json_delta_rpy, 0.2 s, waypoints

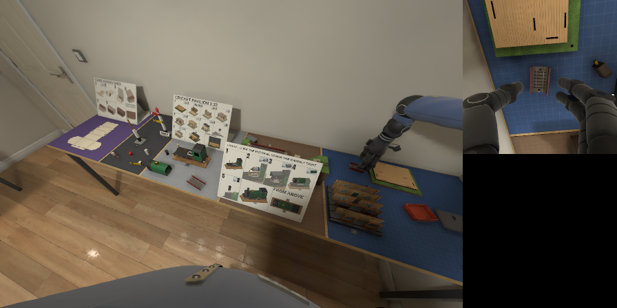R 841 -612 62, 0 0 -100, -95 30 0, 63, tips 0 -43 176, 15 42 178, -15 42 178. Base. Camera 135 7 750, 66 14 -73, 20 -98 -1

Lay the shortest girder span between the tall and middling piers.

{"arm": {"position": {"x": 0.8, "y": 1.0, "z": -19.1}, "grip": 0.36, "thumb": {"thumb_x": 0.0, "thumb_y": 6.0, "thumb_z": -1.0}, "index": {"index_x": 0.0, "index_y": -4.0, "index_z": -1.0}, "middle": {"middle_x": 0.0, "middle_y": -4.0, "middle_z": -1.0}}, "base": {"forward": 0.0, "left": 0.2, "turn_left": 0.0}}
